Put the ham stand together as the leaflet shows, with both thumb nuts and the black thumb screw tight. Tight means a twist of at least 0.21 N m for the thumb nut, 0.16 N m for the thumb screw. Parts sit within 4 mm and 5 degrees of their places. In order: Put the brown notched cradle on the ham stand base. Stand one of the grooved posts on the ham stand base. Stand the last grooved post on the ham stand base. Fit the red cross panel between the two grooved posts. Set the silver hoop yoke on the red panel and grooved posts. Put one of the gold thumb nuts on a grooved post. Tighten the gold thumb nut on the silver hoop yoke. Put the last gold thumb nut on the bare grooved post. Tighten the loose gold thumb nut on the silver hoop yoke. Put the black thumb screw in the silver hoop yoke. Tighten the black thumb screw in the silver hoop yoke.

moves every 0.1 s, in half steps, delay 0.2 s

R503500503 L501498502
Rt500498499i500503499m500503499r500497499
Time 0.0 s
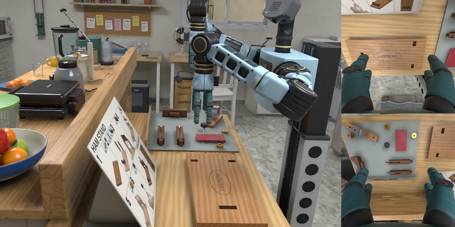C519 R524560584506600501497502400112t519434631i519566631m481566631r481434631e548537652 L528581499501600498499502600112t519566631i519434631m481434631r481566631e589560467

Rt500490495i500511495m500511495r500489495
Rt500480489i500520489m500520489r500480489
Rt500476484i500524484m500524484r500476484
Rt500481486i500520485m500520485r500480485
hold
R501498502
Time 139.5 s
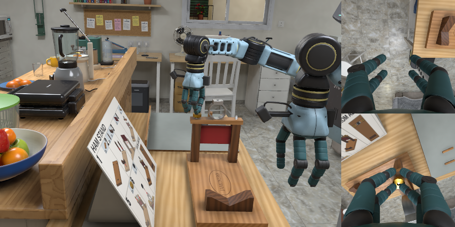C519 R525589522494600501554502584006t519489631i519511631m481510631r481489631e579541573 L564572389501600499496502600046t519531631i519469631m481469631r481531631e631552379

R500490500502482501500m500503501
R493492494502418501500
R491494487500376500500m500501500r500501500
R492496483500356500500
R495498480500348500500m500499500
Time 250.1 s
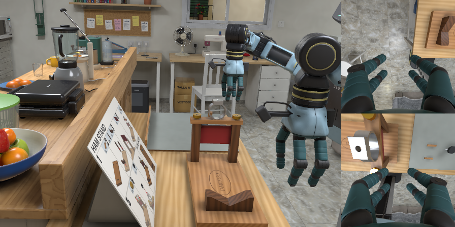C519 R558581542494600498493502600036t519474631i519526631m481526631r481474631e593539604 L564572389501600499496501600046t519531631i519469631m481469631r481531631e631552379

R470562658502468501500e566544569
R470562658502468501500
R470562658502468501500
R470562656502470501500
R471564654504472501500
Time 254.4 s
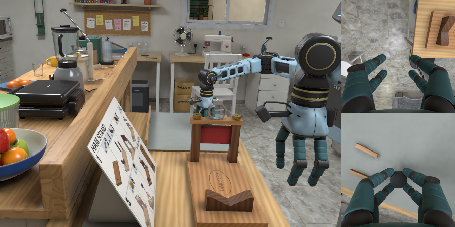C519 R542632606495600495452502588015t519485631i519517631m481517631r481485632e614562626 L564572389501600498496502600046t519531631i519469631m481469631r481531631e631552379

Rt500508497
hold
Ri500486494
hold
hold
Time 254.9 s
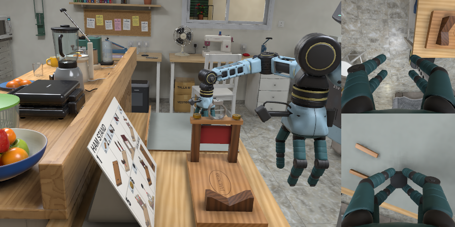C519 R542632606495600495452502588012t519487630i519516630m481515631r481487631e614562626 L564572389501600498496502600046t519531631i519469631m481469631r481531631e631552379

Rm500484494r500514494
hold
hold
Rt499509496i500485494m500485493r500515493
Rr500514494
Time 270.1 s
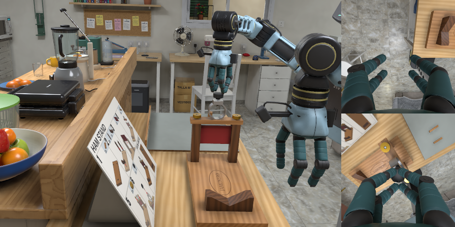C519 R546569521494600502546501589000t519490631i519507631m481508632r481494632e589525581 L564572389501600499496501600046t519531631i519469631m481469631r481531631e631552379

R503500503500344500500t500507496i500488494m500487494r500513494e489520501
R503500503500344500500t500515492i500476486m500475486r500524486e489522501
R503498503500346500500t500523486i500466475m500465475r500534474e487522501
R501498504500346500500t500523486i500465474m500464473r500536473e488522499
R501500502500346500500r500535473e488522499
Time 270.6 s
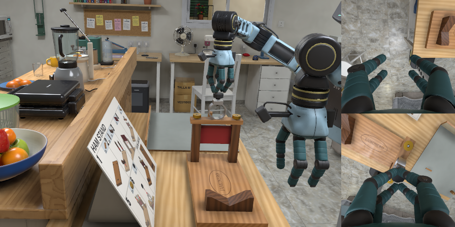C519 R544569523496600496445501583000t519494630i519505631m481506632r481495632e586529582 L564572389501600499496502600046t519531631i519469631m481469631r481531631e631552379

R501500502500344500500i500466474e490520497
R504500501500352500500
R503498503500390500500
hold
hold
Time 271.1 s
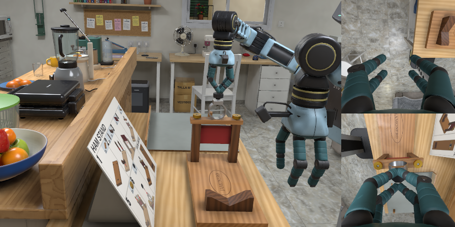C519 R541569522501600494400501494000t519494630i519504631m481505631r481495631e585533582 L564572389501600499496502600046t519531631i519469631m481469631r481531631e631552379

hold
hold
hold
R504510501500500500500
R504516501500508500500
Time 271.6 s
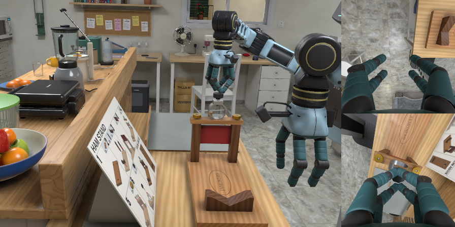C519 R540569522503600495406501467000t519494630i519504631m481505631r481495631e584534582 L564572389501600499496502600046t519531631i519469631m481469631r481531631e631552379

R502516501500550500500
R501512502500598500500
R501512502498636499500
R501512502498654499500e508484502
R501512502498662499500e508480500
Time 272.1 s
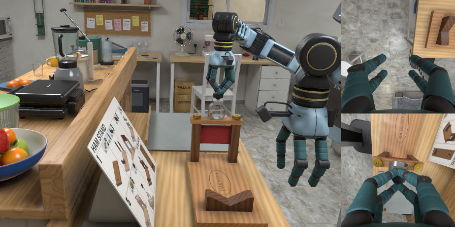C519 R541570522501600495400501496000t519494630i519504631m481505631r481496631e584534582 L564572389501600499496502600046t519531631i519469631m481469631r481531631e631552379

R501512504498666499500e510480501
R501512504498666499500e510482501
R503512503498666499500e510482501
R503512503498666499500e510482501
R505512504500666500500e511480499
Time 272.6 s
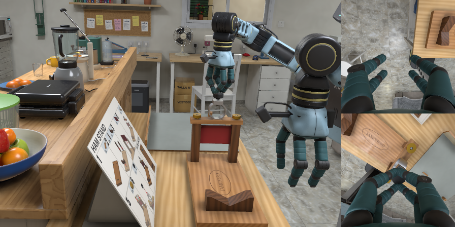C519 R544570523495600496450501587000t519494630i519504631m481505631r481496631e586530582 L564572389501600499496502600046t519531631i519469631m481469631r481531631e631552379

R505512504500666500500e513480498
R506512502499666502500
R504512501499666502500
R502512501500666500500
R501512502500666500500
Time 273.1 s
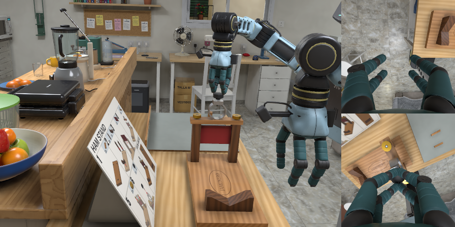C519 R546570521494600502556502583000t519494630i519504631m481505631r481496631e589525581 L564572389501600498496502600046t519531631i519469631m481469631r481531631e631552379

R499512502500666500500e516472488
R499512502500666500500e519470485
R499512502501666498500e519470483
R499512504501668498500
R501510504501668498500
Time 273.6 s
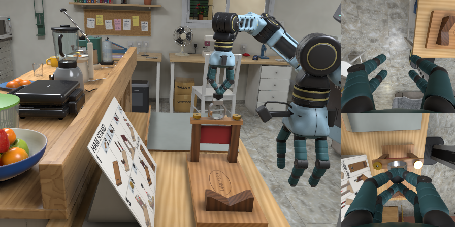C519 R545570517499600505599502486000t519494630i519504631m481505631r481496631e592520580 L564572389501600499496502600046t519531631i519469631m481469631r481531631e631552379

R501510504501666498500
R503510505501658498500
R503502505501616498500
R503496505501560498500
R503494505502482499500
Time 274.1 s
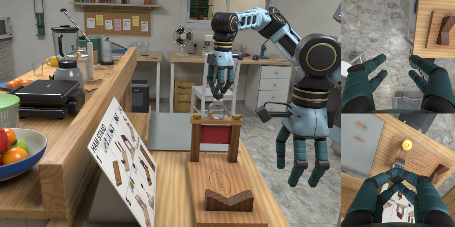C519 R542570517504600503533501406000t519494630i519504631m481505631r481496631e596514577 L564572389501600499496502600046t519531631i519469631m481469631r481531631e631552379

R501494504502414501500e489512503
R503496503500368500500e483520510
R504498501500346500500e480524513
R504500501500340500500
R503500503500338500500
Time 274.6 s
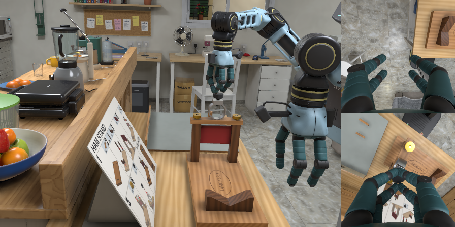C519 R543569517504600505560502420000t519494630i519504631m481505631r481496631e596515577 L563572389501600498496502600046t519531631i519469631m481469631r481531631e631552379

R501500502500336500500
R501500502500336500500
R501500502500336500500e481528507
R501500502500336500500e484526506
R503500503500336500500e484524506
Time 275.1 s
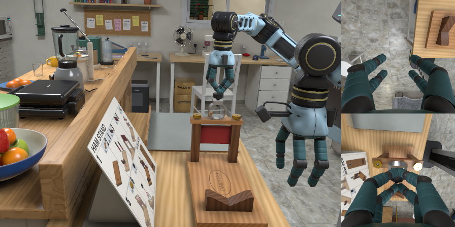C519 R546570518498600506598501518000t519494630i519504631m481505631r481496631e591520580 L564572389501600499496502600046t519531631i519469631m481469631r481531631e631552379

R503500503500336500500e484526506
R503500503500336500500e484526504
R501498502500336500500e485526502
R501498502500336500500e485526502
R501500502500336500500e487526502
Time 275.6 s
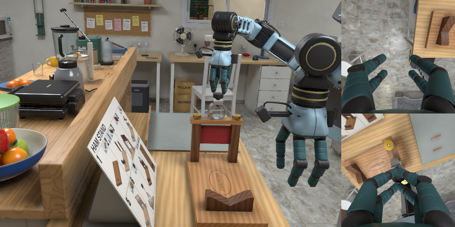C519 R546570522494600501527501596000t519494630i519504631m481505631r481496631e588525581 L564572389501600499496502600046t519531631i519469631m481469631r481531631e631552379

R503500503500336500500e487524502
R503500503498334499500e487524501
R503500503500334500500e488524499
R501500502500336500500e488522499
R501500502500336500500e488522497
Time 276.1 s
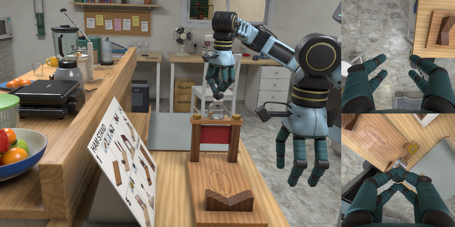C519 R543569523497600495425501567000t519494630i519504631m481505631r481496631e586530582 L564572389501600499496502600046t519531631i519469631m481469631r481531631e631552379

R503500503500344500500e490520497
R503500503500384500500e492514498
hold
hold
hold
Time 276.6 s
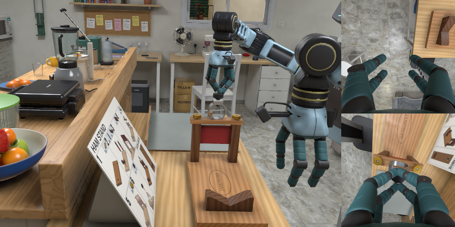C519 R540570522502600495404501474000t519494630i519504631m481505631r481496631e584534582 L564572389501600499496501600046t519531631i519469631m481469631r481531631e631552379

hold
hold
R501508502
R501514502500508500500
R501516502500550500500
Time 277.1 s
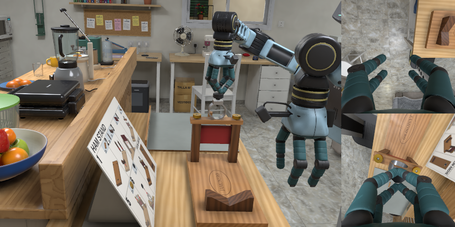C519 R540570522503600495406501467000t519494630i519504631m481505631r481496631e584534582 L564572389501600499496502600046t519531631i519469631m481469631r481531631e632552379

R502512501500598500500
R502512501498636499500
R499512502498654499500
R499512502498662499500e508484500
R501512502498664499500e511480499
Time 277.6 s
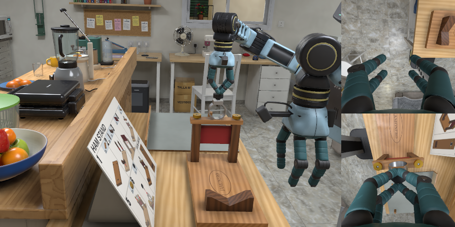C519 R541570523500600494401501516000t519494630i519504631m481505631r481496631e584533582 L564572389501600499496502600046t519531631i519469631m481469631r481531631e631552379

R501512502498666499500
R501512502498666499500
R501512502498666501500
R503512503499666502500
R503512503499666502500e513476498
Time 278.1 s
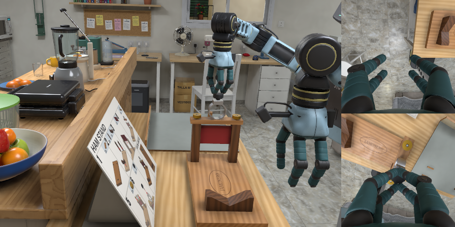C519 R544570523495600497470501595000t519494630i519504631m481505631r481496631e586529581 L564572389501600499496501600046t519531631i519469631m481469631r481531631e631552379

R503512503500666500500e514474496
R504512501500666500500e514474494
R504512501500666500500e514476494
R501512502500668500500e515476492
R501512502500668500500e515474490
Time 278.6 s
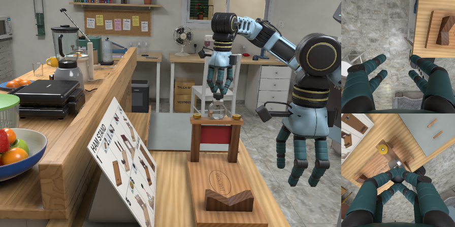C519 R546570520495600503573502569000t519494630i519504631m481505631r481496631e589525581 L564572389501600499496502600046t519531631i519469631m481469631r481531631e631552379

R501512502502666501500
R501512502502666501500
R501512502501666498500
R501512504501666498500
R501512504501666498500e521470479
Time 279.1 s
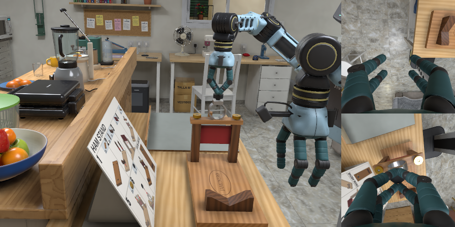C519 R545570517500600506593502464000t519494630i519504631m481505631r481496631e592519579 L564572389501600499496502600046t519531631i519469631m481469631r481531631e631552379

R501510504501658498500
R503504505501618498500
R505496505501562498500
R505494505501482498500
R503496505500414500500
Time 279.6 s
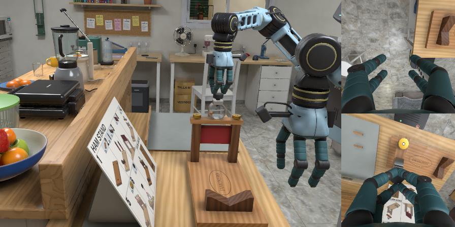C519 R542570517505600502521501402000t519494630i519504631m481505631r481496631e596514576 L564572389501600499496501600046t519531631i519469631m481469631r481531631e631552379

R503496503500368500500
R503498503500346500500
R502498501502340501500
R502500501500336500500e481528509
R502500501500336500500
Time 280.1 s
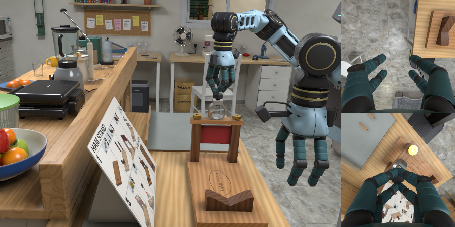C519 R544570517503600505576501434000t519494630i519504631m481505631r481496631e594516578 L564572389501600498496502600046t519531631i519469631m481469631r481531631e631552379

R503500503500336500500
R503498503499336502500
R503500505500336500500
R501500502500336500500e484526506
R501500502500336500500e484524504
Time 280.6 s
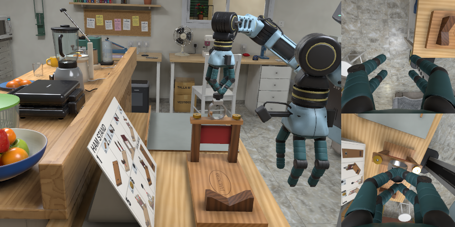C519 R546570519496600505592501539000t519494630i519504631m481505631r481496631e590522580 L564572389501600499496501600046t519531631i519469631m481469631r481531631e631552379

R501500502500336500500e487524502
R501500502500336500500e486526504
R501500504500336500500e487526502
R501500502500336500500e487524502
R503500503500336500500e487524501
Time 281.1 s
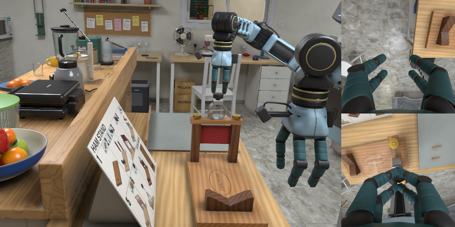C519 R545570522494600499505501600000t519494630i519504631m481505631r481496631e587527581 L564572389501600499496501600046t519531631i519469631m481469631r481531631e631552379

R503500503500334500500e487522501
R503500503500334500500e488522499
R501498502500336500500e488522497
R502500501500336500500e488522497
R501500502500344500500e489520495
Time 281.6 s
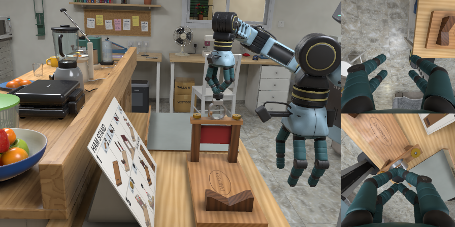C519 R542570523498600494412501548000t519494630i519504631m481505631r481496631e585531582 L564572389501600499496502600046t519531631i519469631m481469631r481531631e631552379

R502500501500384500500
hold
hold
hold
hold
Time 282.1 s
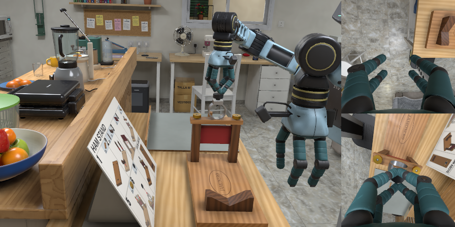C519 R540570521503600495405501469000t519494630i519504631m481505631r481496631e584535582 L564572389501600499496502600046t519531631i519469631m481469631r481531631e631552379

hold
R503506503
R503512503500508500500
R503514503500548500500
R501512502500596500500
R501510502498636499500
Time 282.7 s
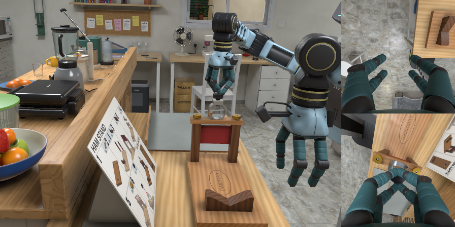C519 R540570521503600495405501468000t519494630i519504631m481505631r481496631e584535582 L564572389501600499496502600046t519531631i519469631m481469631r481531631e631552379

R501510502498656499500e506484500
R501510502498664499500e508482500
R503510503498666499500e508480500
R503510503498666499500e508482500
R503512503498666499500e510482501
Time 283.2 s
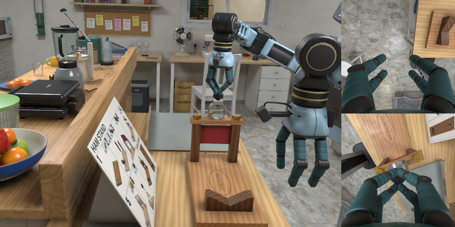C519 R542570523498600495412500547000t519494630i519504631m481505631r481496631e585532582 L564572389501600499496502600046t519531631i519469631m481469631r481531631e631552379

R503512503498666499500
R505512504498666499500
R506512502500666500500
R506512502500666500500
R504512501500666500500e514476496
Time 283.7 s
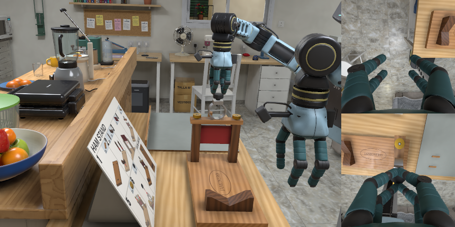C519 R545570522494600499503502600000t519494630i519504631m481505631r481496631e587528582 L564572389501600499496502600046t519531631i519469631m481469631r481531631e631552379

R503512503500666500500
R503512503502666501500
R503512503502666501500
R501512502500666500500
R501512504500666500500e518472487
